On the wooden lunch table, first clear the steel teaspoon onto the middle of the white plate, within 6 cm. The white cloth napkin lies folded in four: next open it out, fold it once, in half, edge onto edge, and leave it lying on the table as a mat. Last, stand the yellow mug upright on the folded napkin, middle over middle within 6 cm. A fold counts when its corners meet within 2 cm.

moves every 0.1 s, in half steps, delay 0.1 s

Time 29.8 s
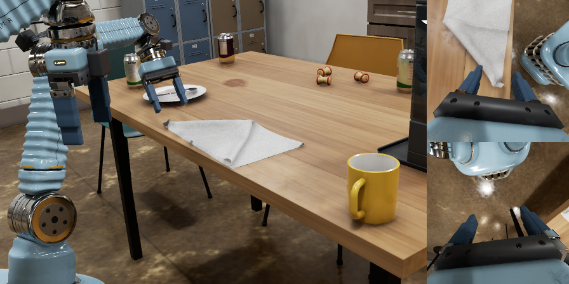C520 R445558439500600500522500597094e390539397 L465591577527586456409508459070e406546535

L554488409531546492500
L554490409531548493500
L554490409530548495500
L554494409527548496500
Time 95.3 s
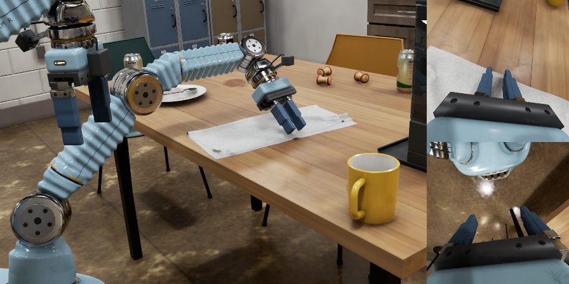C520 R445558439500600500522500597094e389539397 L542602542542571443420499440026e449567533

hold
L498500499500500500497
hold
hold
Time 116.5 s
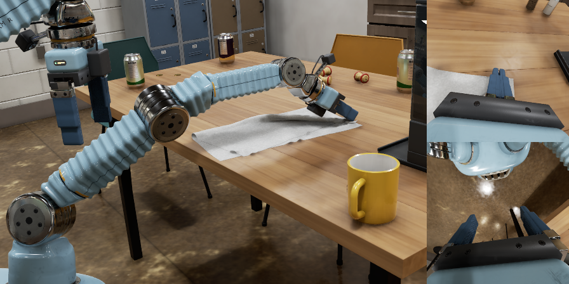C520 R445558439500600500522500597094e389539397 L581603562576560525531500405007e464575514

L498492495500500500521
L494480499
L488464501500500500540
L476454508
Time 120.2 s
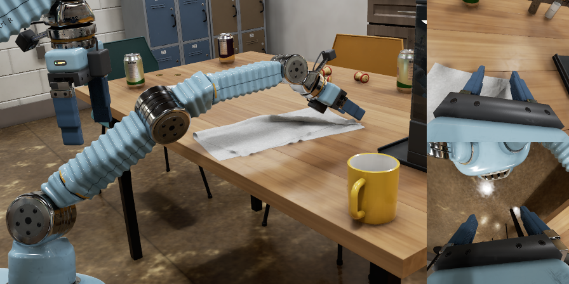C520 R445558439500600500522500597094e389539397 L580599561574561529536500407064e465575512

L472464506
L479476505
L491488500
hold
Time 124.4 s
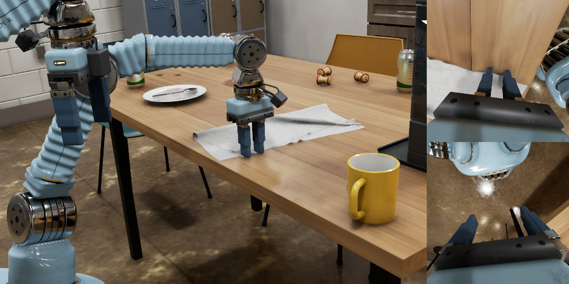C520 R445558439500600500522500597094e389539397 L512606521500600500413500450026e434547505

L498500499500500500497
L498500499500500500496
hold
L498500499498500499503
hold
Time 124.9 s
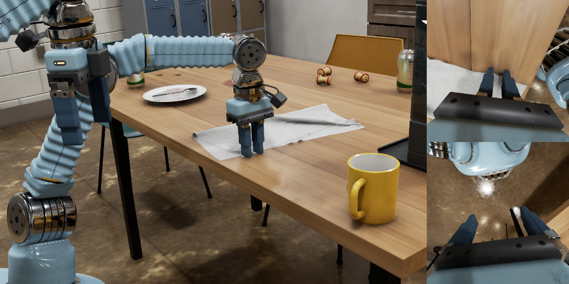C520 R445558439500600500522500597094e389539397 L512606521500600500413500450022e434547505

hold
hold
L498500499500500500490
L498500499500500500490
L498500499500500500490
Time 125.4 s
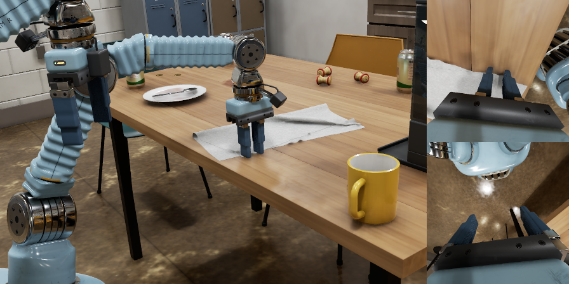C520 R445558439500600500522500597094e389539397 L512606521500600500413500450024e434547505

L498500499500500500493
L498500499500500500493
hold
L498500499500500500495
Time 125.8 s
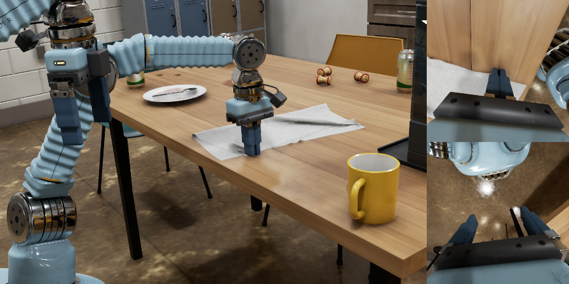C520 R445558439500600500522500597094e389539397 L512606521500600500413500450005e434547505

hold
hold
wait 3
L495484497500504500500
L490468497500506500500
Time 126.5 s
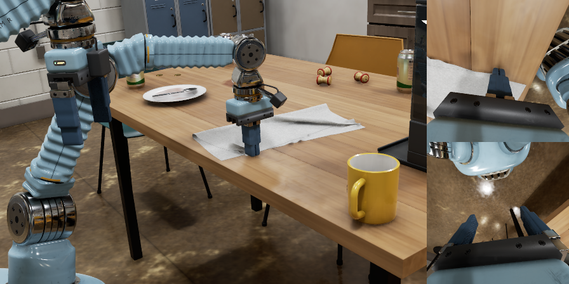C520 R445558439500600500522500597094e389539397 L512606521500600500413500450002e434547505

L484460496500510500500
L478466495500510500500
L474478493500512500500
L472488492500512500500
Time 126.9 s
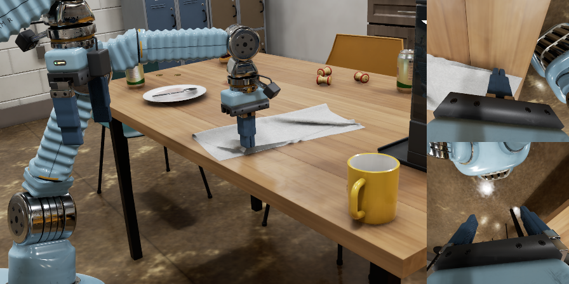C520 R445558439500600500522500597094e389539397 L509600520500600500411500455002e431546506

L474500493500512500500
L480510494500508500500
L484520496
L488524496500502500500
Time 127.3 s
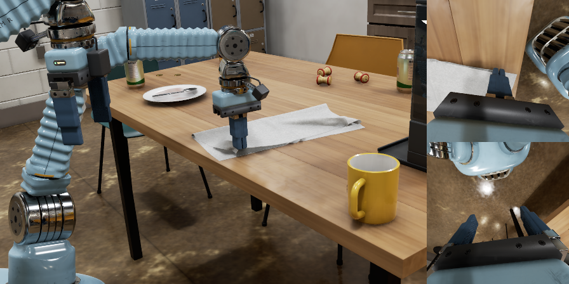C520 R445558439500600500522500597094e389539397 L505602519500600500408500462002e426544509

L492516498500502500500
hold
hold
hold
L498506499
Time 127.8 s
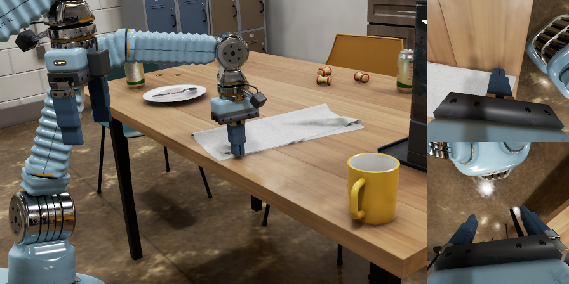C520 R445558439500600500522500597094e389539397 L504605519500600500407500462002e424543510

L496514498500500500510
L495512497500500500506
L492502498500500500504
L492502498
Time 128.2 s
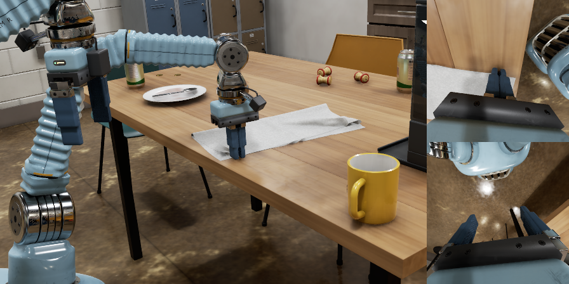C520 R445558439500600500522500597094e389539397 L503606519500600500407500462011e424543511

L490502497500500500507
L490502497
L490502497500500500506
L491502495
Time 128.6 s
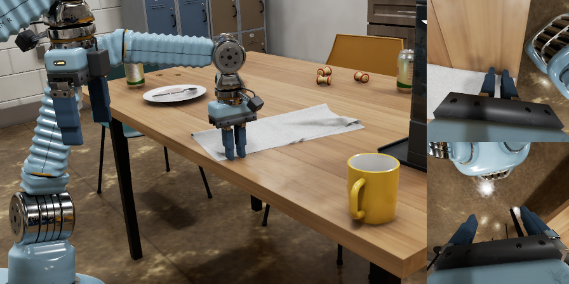C520 R445558439500600500522500597094e389539397 L502606518500600500407500463022e423543511

L491502495500500500507
L491502495
L490502497
hold
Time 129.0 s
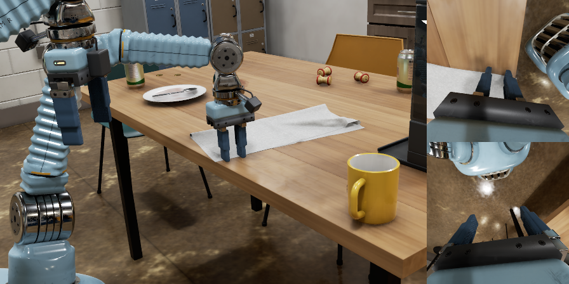C520 R445558439500600500522500597094e389539397 L501606518500600500407500463029e421543512

hold
hold
L496498498
L496486498
L498470499500500500530
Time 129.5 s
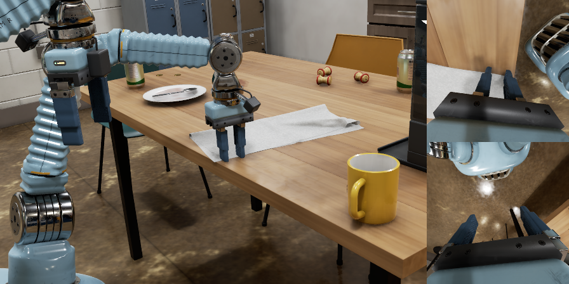C520 R445558439500600500522500597094e389539397 L501606518500600500407500463030e421542513

L500458500500498500500
L503454499500496500540
L504454500500494500540
L505456498500496500526
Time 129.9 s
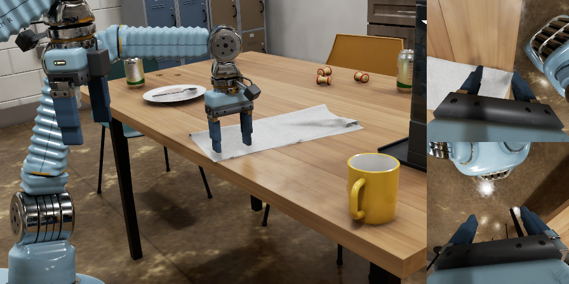C520 R445558439500600500522500597094e389539397 L501599518500600500408500461071e421542512

L503470499
L501486498500498500500
hold
hold
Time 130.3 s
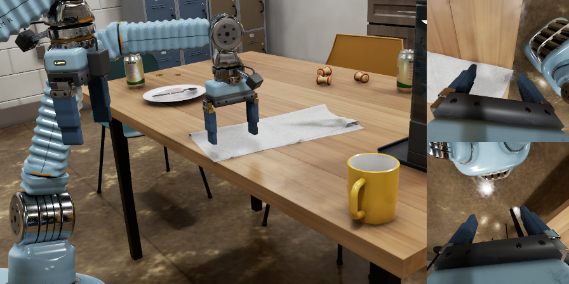C520 R445558439500600500522500597094e389539397 L502594518500600500409500459090e422543511

hold
L485508508500502500478
L471520517500504500460
L464526522501506498462
L465524520501506498460
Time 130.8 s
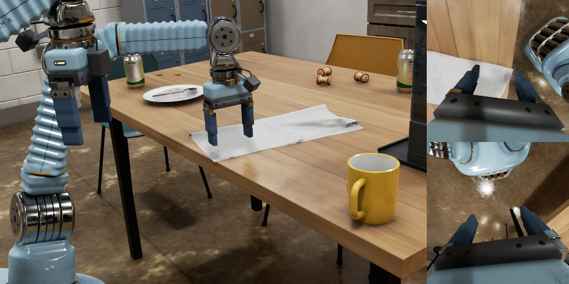C520 R445558439500600500522500597094e389539397 L500597519500600500408500460070e420542514

L465524520501506498469
L466524518
L477514510500504500500
L489506503
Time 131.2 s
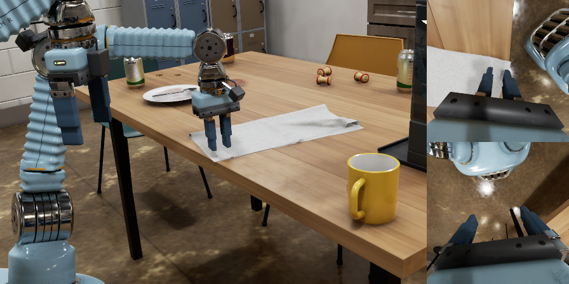C520 R445558439500600500522500597094e389539397 L493602523501600501407501464025e413543523

L497504501500500500500
L497512501
L498516499
L498516499
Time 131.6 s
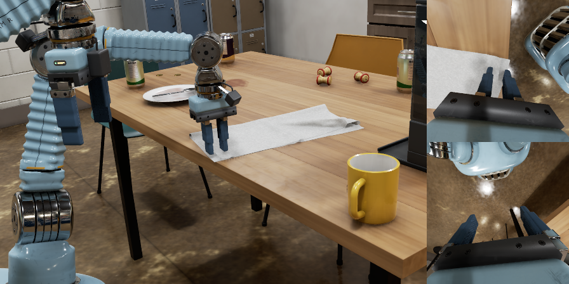C520 R445558439500600500522500597094e389539397 L492605524501600500407501464025e412543525

hold
hold
L498500499500500500493
hold
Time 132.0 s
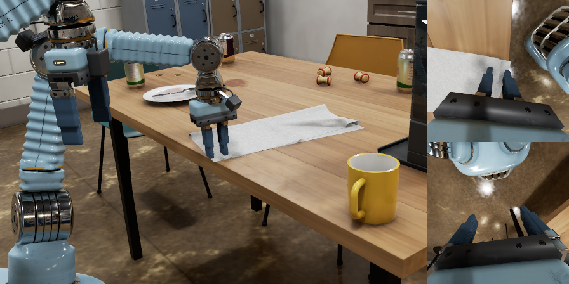C520 R445558439500600500522500597094e389539397 L492607524501600500407501464025e412543525

hold
hold
L496500498500500500494
hold
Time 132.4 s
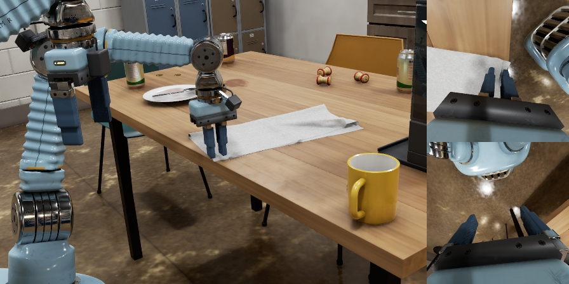C520 R445558439500600500522500597094e389539397 L492607524501600500407501464018e412543525

hold
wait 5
L498496499
L498488499
L498480499
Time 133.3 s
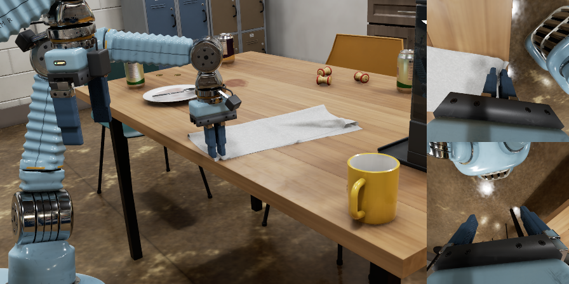C520 R445558439500600500522500597094e389539397 L492606524501600500407501464012e411543525

L496474498
L505472494500500500527
L518470487500498500500
L529470479500496500540
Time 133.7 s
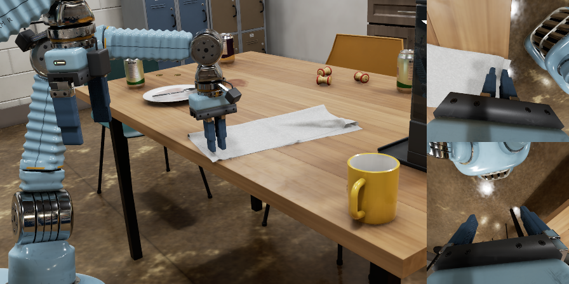C520 R445558439500600500522500597094e389539397 L493602524501600500407501464021e412543524

L532470478500494500536
L533470476499494502540e541500443
L532470478499494502533e542504445
L525476482
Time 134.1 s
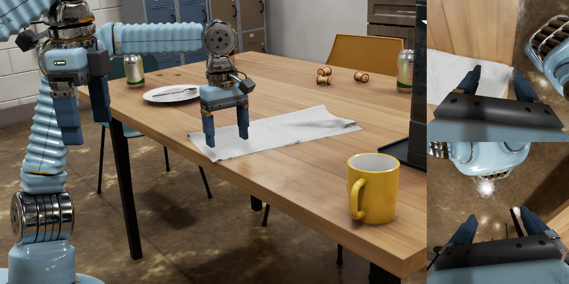C520 R445558439500600500522500597094e389539397 L500596519500600500408499460086e421542512

L512486490
hold
hold
hold
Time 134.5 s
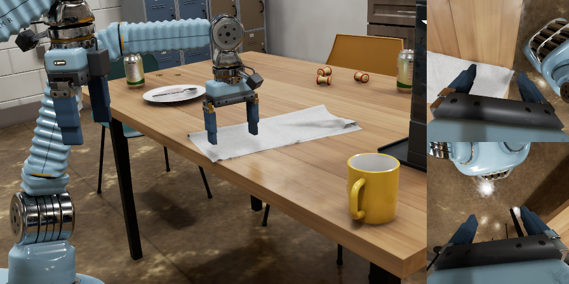C520 R445558439500600500522500597094e389539397 L502595518500600500409499460090e423543510

L541486517503476486500
L584476534504454471500
L608472547504440462500
L610474553503440459500
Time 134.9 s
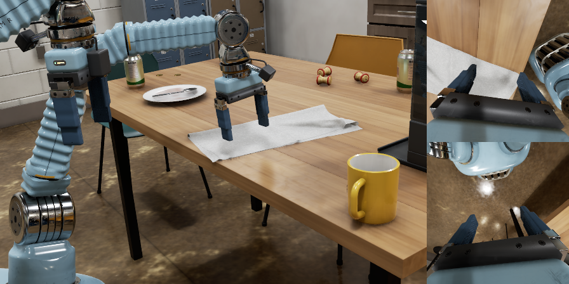C520 R445558439500600500522500597094e389539397 L512592522511599502418510443091e426544508

L608480556499440459500
L607486558495440457500
L605492562490442454500
L604492563488444453500
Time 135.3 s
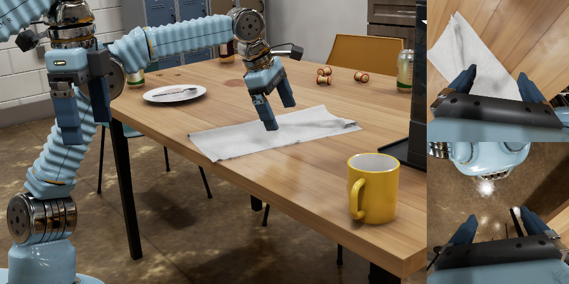C520 R445558439500600500522500597094e389539397 L536589534538592511458528413091e439550504

L603492567485444451500
L604496568481446450491
L601502566477450450500
L601508566475452449487
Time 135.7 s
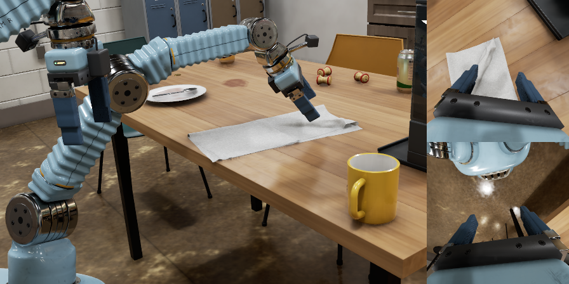C520 R445558439500600500522500597094e389539397 L557590547560578518500522403082e449557506

L598514567473454448500
L589516562472458449500
L557510543482472466500
L522502518492488485500
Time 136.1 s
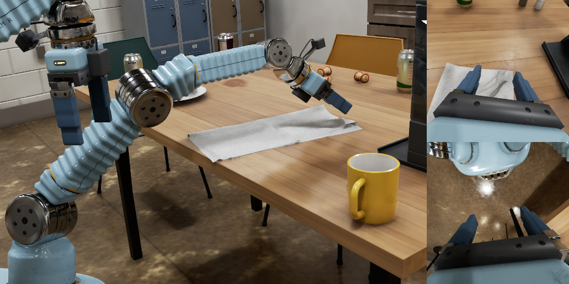C520 R445558439500600500522500597094e389539397 L574593559575562524530501405071e458566510

hold
L498496499
hold
hold
L502506496499500502483
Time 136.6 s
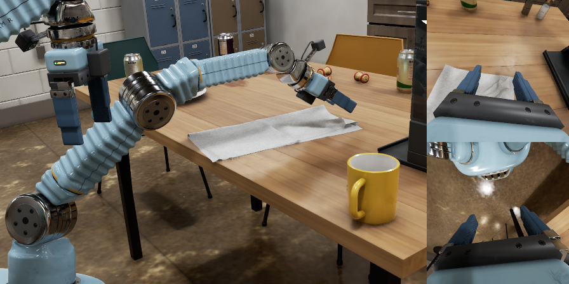C520 R445558439500600500522500597094e389539397 L574593559576561525531500405071e458566510

L505516494498500504466
L510522494499500506500
L508518493499500506500
L505510496
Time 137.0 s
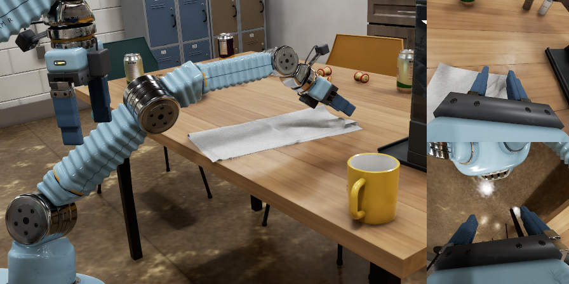C520 R445558439500600500522500597094e389539397 L576597558574563524531500405037e460569510

L499504497499500502500
L498508499
L498518499
L498526499
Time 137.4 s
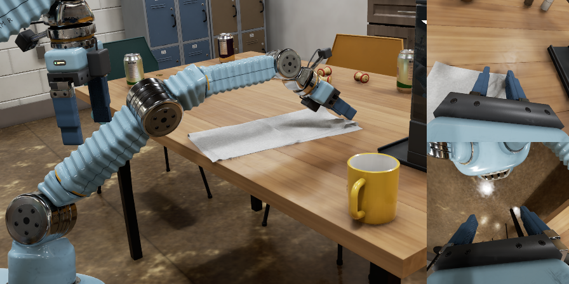C520 R445558439500600500522500597094e389539397 L576600558573564524531500405037e461570510

L496524498500500500504
L497514496
L498502495500500500509
L499500493
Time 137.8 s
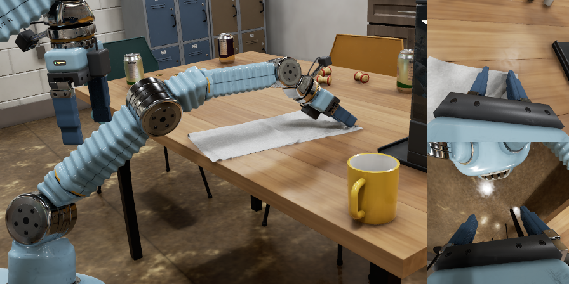C520 R445558439500600500522500597094e389539397 L576604558573564524531500405046e461570509

L502500492500500500505
L502498492
hold
L498498495
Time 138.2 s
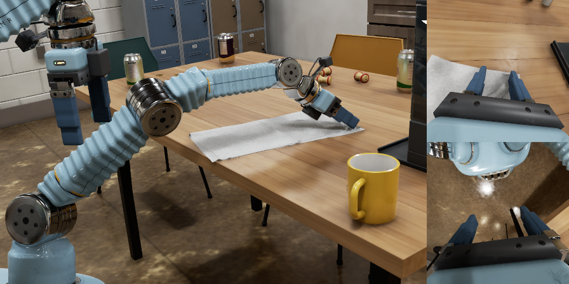C520 R445558439500600500522500597094e389539397 L577604557573564524531500405050e461570509

hold
hold
hold
L507498504
L516498508
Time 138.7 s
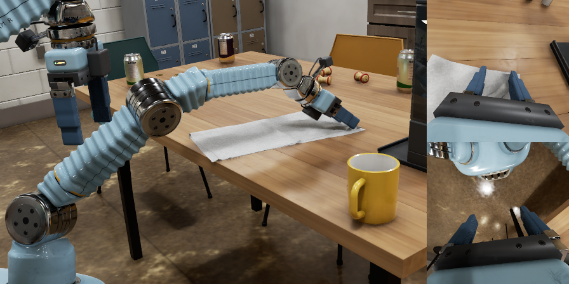C520 R445558439500600500522500597094e389539397 L577604556573564524531500405051e462571509

L520498513
L519498512
L511490508
L504478502500500500516
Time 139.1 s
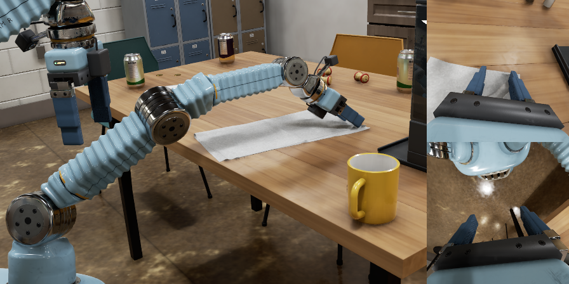C520 R445558439500600500522500597094e389539397 L581604559573564524531500405051e465577513

L496466495
L489460490500500500531
L487456486
L488460485
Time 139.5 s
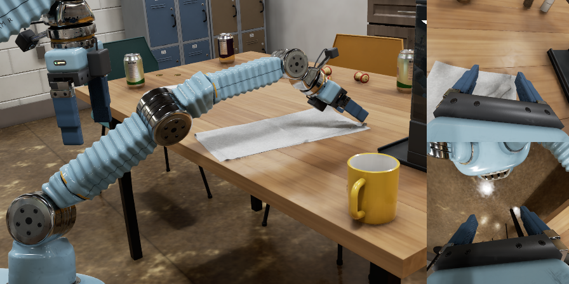C520 R445558439500600500522500597094e389539397 L580597557573565523531500405085e465576513

L489472490
hold
hold
hold
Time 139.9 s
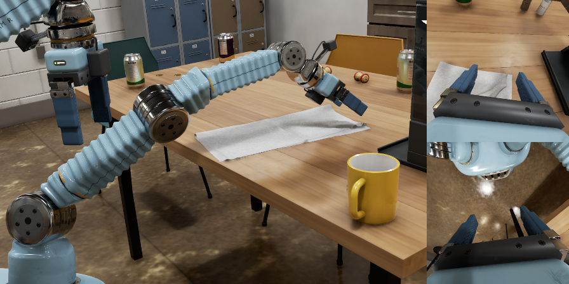C520 R445558439500600500522500597094e389539397 L579594556573565524531500405085e464575512

hold
L460486472511518517500
L423480449523534534500
L397472433528546546500
L395482434529546549500
